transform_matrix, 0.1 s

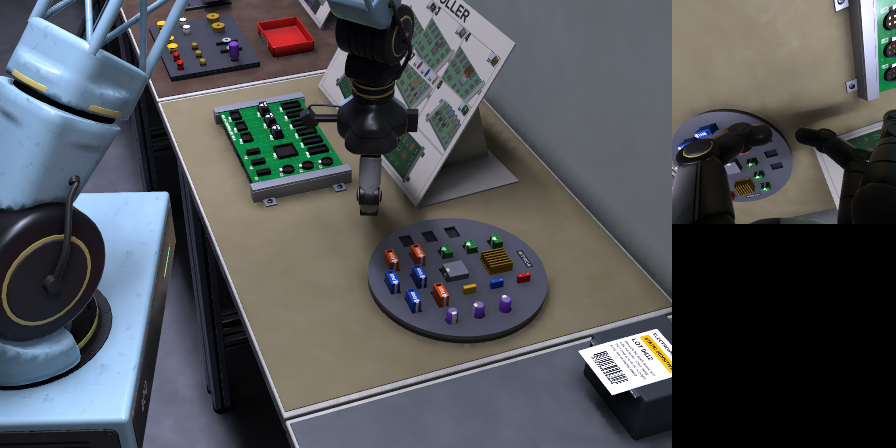R 432 458 74, 0 1 -100, 9 100 1, 27, tips 0 -27 158, 30 125 157, 0 24 160, -30 125 157. Camera 346 -684 919, 2 79 -62, 100 -3 0
matrix: -0.996 0.091 -0.005 0.432 0.091 0.996 0.009 0.458 0.006 0.009 -1.000 0.074; gripper: 0.027; thumb: 0.000 -0.027 0.158; index: 0.030 0.125 0.157; middle: 0.000 0.024 0.160; ring: -0.030 0.125 0.157

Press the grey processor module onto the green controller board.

matrix: -0.995 -0.096 -0.001 0.467 -0.096 0.995 0.001 0.416 0.001 0.001 -1.000 0.072; ring: -0.030 0.124 0.157
